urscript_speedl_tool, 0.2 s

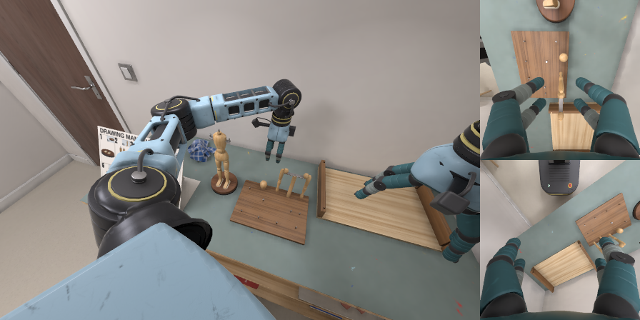R 277 277 145, 0 100 0, -62 0 78, 112, tips 19 -66 131, 19 66 131, -19 66 131, -19 -66 131. L 126 454 476, 0 100 0, 32 0 95, 45, tips 19 30 131, 19 -31 131, -19 -30 131, -19 31 131. Base. Head 52 46. Camera 712, 0 72 70, 100 0 0

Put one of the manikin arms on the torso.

speedl(in_tool([0.000, 0.000, 0.000, 0.00, 0.00, 0.00]), a=5) # right
rq_move(0) # right
set_thumb([0.000, 0.000, 0.000]) # right
set_index([0.000, 0.000, 0.000]) # right
set_middle([0.000, 0.000, 0.000]) # right
set_ring([0.000, 0.000, 0.000]) # right
speedl(in_tool([-0.093, 0.014, 0.132, 0.00, 0.00, 0.00]), a=5) # left
rq_move(152) # left
set_thumb([0.000, 0.000, 0.000]) # left
set_index([0.000, 0.000, 0.000]) # left
set_middle([0.000, 0.000, 0.000]) # left
set_ring([0.000, 0.000, 0.000]) # left
set_base([0.000, 0.000, 0.00])
set_head([0.00, 0.00])
